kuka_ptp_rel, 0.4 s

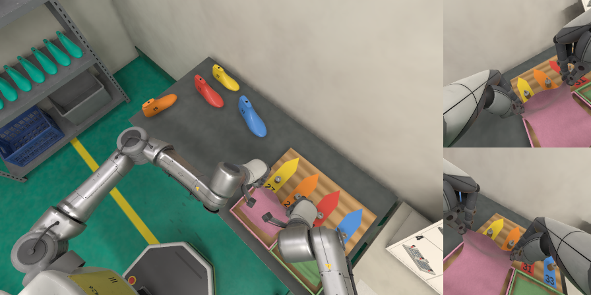R joints 92 75 -85 102 -102 54 -118, 654 -236 153, 1 18 -98, 100 -9 -1, 0, tips 17 43 136, 19 56 136, 7 49 68, -11 47 60. L joints 82 27 -65 102 51 -85 87, 665 -104 153, -2 -17 -99, -100 10 1, 0, tips 17 -43 135, 18 -56 136, 7 -48 68, -11 -47 60. Torso joints 601. Base. Camera 446 -186 978, 26 31 -91, 64 -76 -7

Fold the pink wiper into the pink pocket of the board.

R: PTP_REL {A1 -0.89, A2 -1.04, A3 -0.18, A4 -1.63, A5 -0.42, A6 -0.93, A7 -0.54}
L: PTP_REL {A1 -0.48, A2 -0.55, A3 -0.48, A4 -1.85, A5 -0.66, A6 1.32, A7 -0.92}
